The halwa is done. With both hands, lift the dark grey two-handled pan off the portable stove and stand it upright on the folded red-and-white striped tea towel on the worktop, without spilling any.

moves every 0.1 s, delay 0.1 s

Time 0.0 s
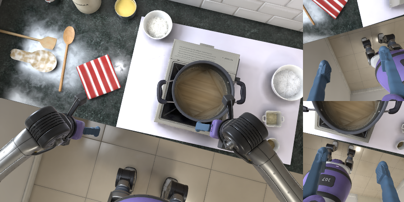C585 R550687249500600500597500476100e596646184 L446687252500600500597500476100e386642199

hold
R503501501501500501500 L503501501501499499500
R508502503502500503495 L507502502502498497495
R517506506505501506500 L516505504504496493500
R528510510508502510491 L526509507506494489491
R534513513509501512500 L532512509507493487500
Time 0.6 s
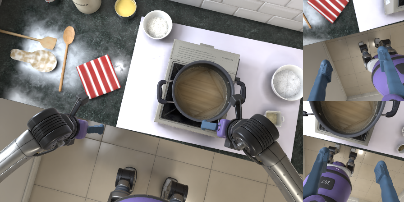C585 R555689251493600506597508475090e601648183 L451689253508600505598493480090e386643199

R535514514509501512489 L534513510507492486489
R534515514510502512500 L533514510508492485500
R532514514510502513489e530522482 L532515511508492485489
R531515513510501513500 L532515511508492485500
R530516514510502512491 L532516511508492485491
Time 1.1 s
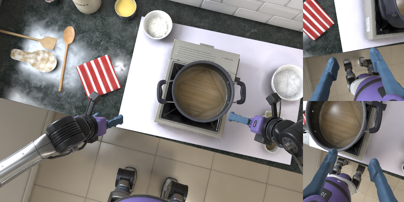C585 R574697259470592523591535477065e620660174 L469697259531593522595470492065e385644202

R528516514510502512500 L531516512508492485500
R526515514510502512495 L531515513508492485495
R522516514510501512500 L530515513508492486500e510499509
R519516515510501512500 L528515513508492486500e510503513
R515515515509502512500 L526515513508492486500e510505515
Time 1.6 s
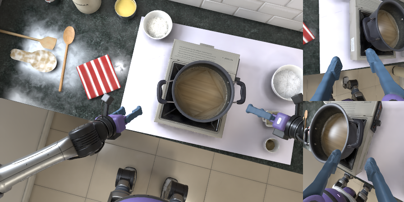C585 R588706267451577540579559483052e631674167 L486705266548577541585447500052e389644206

R511513514509502512500 L524514513508492486500e511507516
R507512512509501512500 L522513512507493486500e511511519
R504511512509501511500 L521512513507493487500e505523525
R500509512509502511500 L519511513507493487500e500535529
R497508511507502509500 L514509513506494488500e498537525
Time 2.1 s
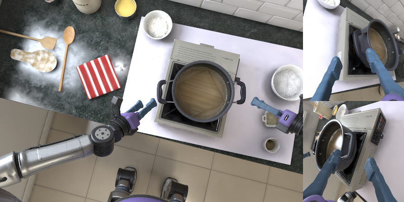C585 R592713274437556553563577493052e634687165 L498713273558557558569428502052e395650216

R495506508506501507500 L510505510505495491500
R495503505504501505500 L506502507504497494500
R497501502502501503500 L504501504503498496500
R499501501501500501500
hold
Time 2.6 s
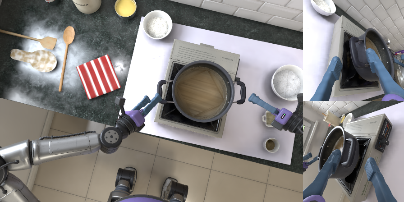C585 R590715277433545558555584498052e635693165 L502715277560545566559419501052e395664225

hold
R496501503 L503502503
R491502507 L506504507
R488506511 L509507512
R486509512 L512509514
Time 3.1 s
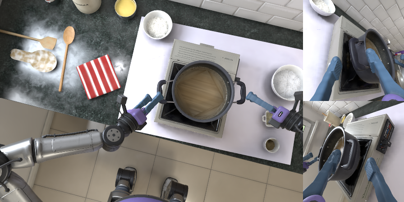C585 R588716279432545558554584498052e634693167 L504716280561545566559419501052e396664227

R486509512e494508511 L512509513
R489507511e495511510 L510507510
R492505507 L507504507
R495503504 L505503504
R498501502 L502501502
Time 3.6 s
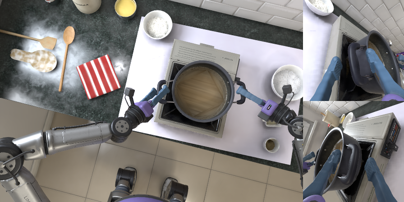C585 R582720285432545558554584498052e631697173 L510720286560545566559419501052e403667231

L500500501
hold
R500500500500500500460 L500500500500500500460
R500500500500500500460 L500500500500500500460
R500500500500500500460 L500500500500500500460
R500500500500500500460 L500500500500500500460
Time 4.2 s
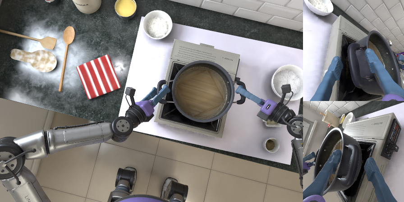C585 R581720285432545558554584498042e630697174 L510720286561545566559419501040e404667231

R500500500500500500470 L500500500500500500472
L499501500
hold
R501499500 L499499500
R501496500 L499496500
R501491500 L499491500
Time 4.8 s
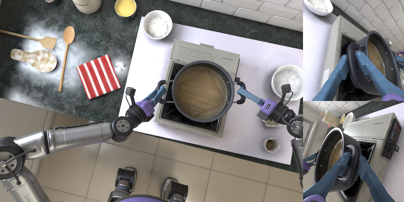C585 R581720285432545558554584498012e630697174 L510720286561545565559419501012e404667231

R501485500 L499485500
R501480499 L498481499
R501480499 L498480499
R501482499 L499483499
R502486499 L499487500
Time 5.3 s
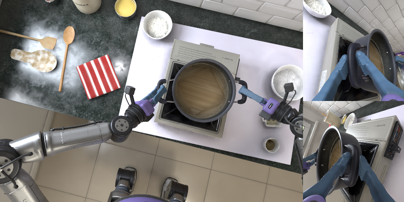C585 R581715285432546557554584497012e630695174 L510714286561546565559419501012e404662229

R501490499
L498494499
hold
hold
R498495500 L495496500
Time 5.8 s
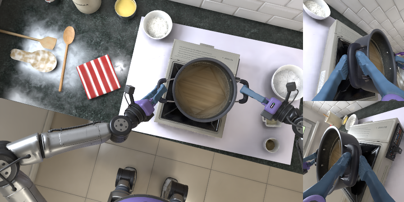C585 R581712285432546557554584497012e630694174 L510712286561546565559419501012e404660228

R492495502501501500500 L490496502
R483495503500501500500 L481496504499500499500
R475494505 L472496506
R465493506500501500500 L462496508499500500500
R458494508499501500500e487488517 L455496510498500500500
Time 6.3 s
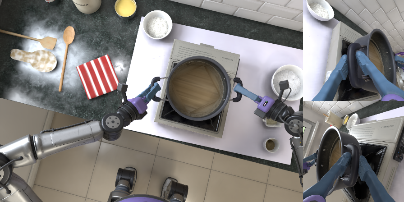C585 R574712287432546558554584496012e628693177 L503712288561546564559419502012e398660225

R455495509498500500500e483485520 L452496510497499500500
R454495509498500500500 L452496510498499500500
R455495509499501500500 L453497511498500500500
R455496508499501500500 L453498511497500500500
R455496508498501500500 L453498511
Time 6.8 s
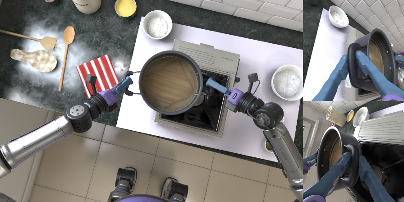C585 R549712292433549556554584492012e619687187 L478712293562549561559419505012e387653212

R455498509498501500500 L452497511498499500500e520468483
R455500510499501500500 L452501510497499501500e508484490
R455502509499500500500 L452504510e494499495
R456504509499501500500 L453508510498499500500e489507498
R456507509499501500500 L454509510498500500500e491509501
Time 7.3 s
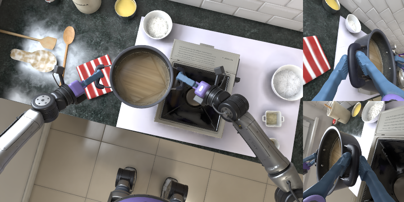C585 R523714297433551554554583488012e603683199 L452713299562552559559420508012e392641204

R457509509 L455512510e491511503
R458511509 L456513510e490513505
R459513508 L456516510
R460515508501501500500 L457518509
R461519508 L459521509
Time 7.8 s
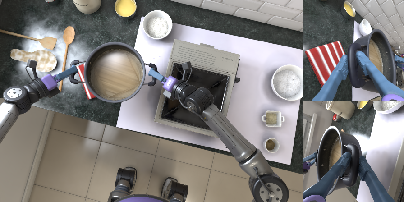C585 R499722302433552553554583486012e584685208 L428721305563553557559420509012e386648206

R464521508 L461523509500500500500
R469522507 L466524507e495521513
R475521506501501500500 L472523505e495520511
R483520504 L480521504
R489519502 L487520502
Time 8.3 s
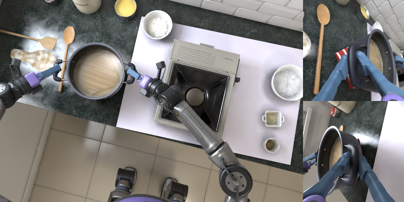C585 R479735306434552554554583486012e564695212 L408735309563553557559420509012e381660212

R496516501 L493518501
R500513501 L497514500
R502507501 L499508500
R503503500 L500503499
R503502499 L500502499
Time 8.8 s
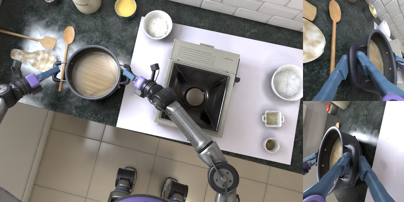C585 R475744307434551554553584486012e558702212 L404745310563552557559420509012e379667215

hold
hold
R500499500500500500500 L500498500500500500500
hold
hold
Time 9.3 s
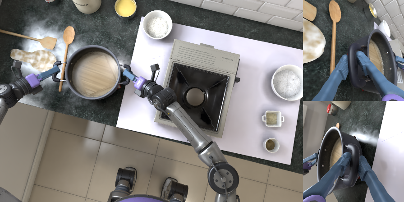C585 R475744307434551555553584486012e558703212 L404745310563552557559420508012e379667215

R501499499
R500498499 L500498499
hold
hold
hold
hold
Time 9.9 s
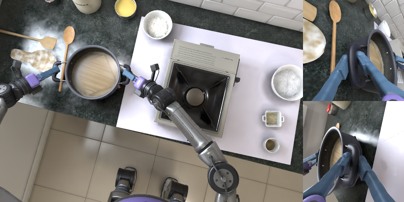C585 R475744307434551555552584486012e558702212 L404745310563552557559420508012e379667215

R501500500500500500540 L501499500500500500540
hold
hold
L501501499
hold
